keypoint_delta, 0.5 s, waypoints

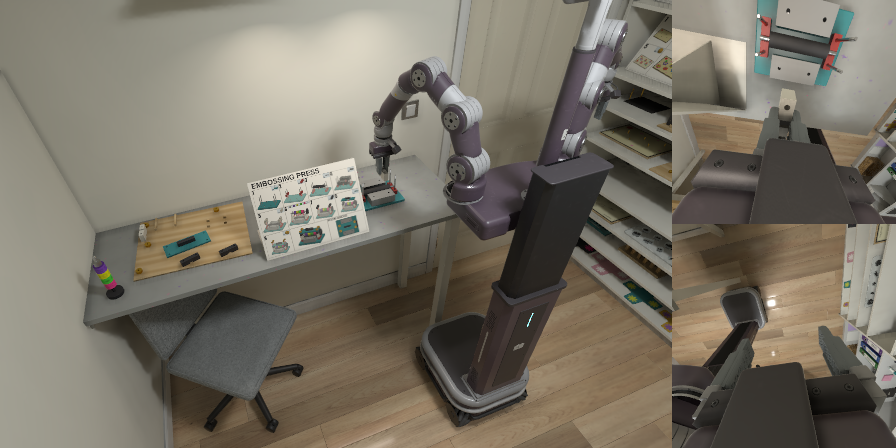R 942 764 1477, 0 100 0, 94 0 34, 94. L 138 893 1375, 0 100 -1, 94 0 33, 17. Base. Camera 1094, -3 65 76, 100 5 0

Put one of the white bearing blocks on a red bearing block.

R500500501 L443522555484500496517500507 B500500500
